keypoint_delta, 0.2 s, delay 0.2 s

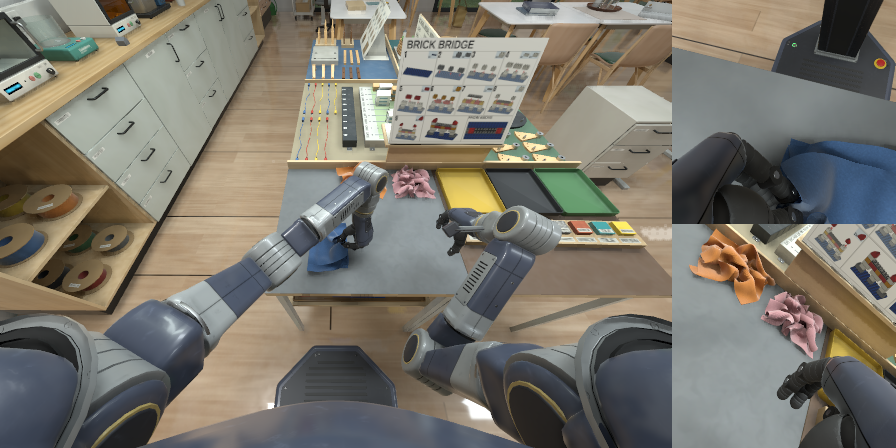R 302 521 324, -1 100 0, 0 0 100, 70, tips 15 4 124, 24 89 125, 6 89 125, -10 40 66, -21 39 60. L 19 606 359, -57 80 16, -55 -52 65, 0, tips 17 -41 125, 26 -51 126, 5 -48 125, -10 -43 56, -22 -42 51. Base. Head 0 54. Camera 645, 0 81 58, 100 0 0

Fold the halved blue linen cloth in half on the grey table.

R500500500500500505500500496t500500500i500501500m500500500r500500500l500500500 L492498502493496507520516489t498512500i498486500m501482501r500502509l501502507 B500500500
